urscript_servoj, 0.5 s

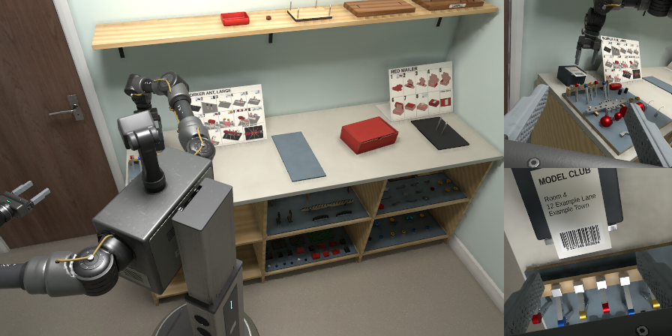R joints 112 46 -137 60 -70 28 -28, 571 -570 949, 0 0 -100, -77 -64 1, 96. L joints 96 34 -124 89 31 36 -85, 590 40 1089, -1 -100 -5, -100 1 1, 80. Torso joints 714. Base. Camera -531 578 2037, 32 -68 -66, -91 -42 0
servoj([1.9528, 0.8011, -2.3991, 1.0443, -1.2235, 0.4954, -0.4801]) # right
rq_move(33) # right
servoj([1.6708, 0.5940, -2.1608, 1.5508, 0.5324, 0.6274, -1.4904]) # left
rq_move(70) # left
set_torso([0.714])
set_base([0.000, 0.000, 0.0000])

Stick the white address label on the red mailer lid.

servoj([1.9064, 0.7980, -2.3866, 1.0312, -1.1902, 0.4851, -0.4690]) # right
rq_move(42) # right
set_base([0.000, 0.000, -0.0006])
